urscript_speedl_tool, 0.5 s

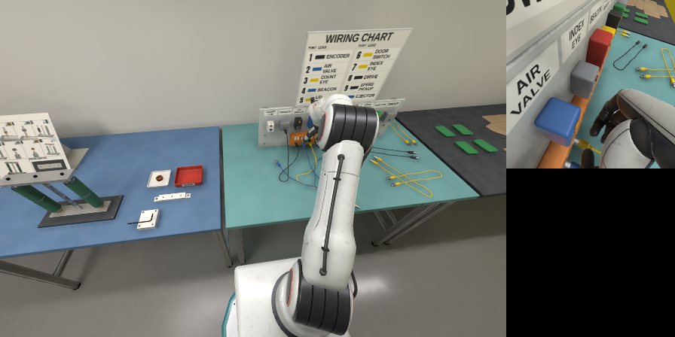R 327 686 790, -31 91 28, 95 30 9, 12, tips 25 43 155, 25 91 157, 9 62 105, -14 57 93, -30 56 84. Base. Head -8 49. Camera 1594, 0 75 66, 100 0 0

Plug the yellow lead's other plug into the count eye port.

speedl(in_tool([-0.133, 0.017, -0.093, -0.36, 0.21, 0.39]), a=5)
rq_move(232)
set_thumb([0.000, 0.000, 0.000])
set_index([0.000, 0.000, 0.000])
set_middle([0.000, 0.000, 0.000])
set_ring([0.000, 0.000, 0.000])
set_little([0.000, 0.000, 0.000])
set_base([0.000, 0.000, 0.000])
set_head([0.00, 0.00])
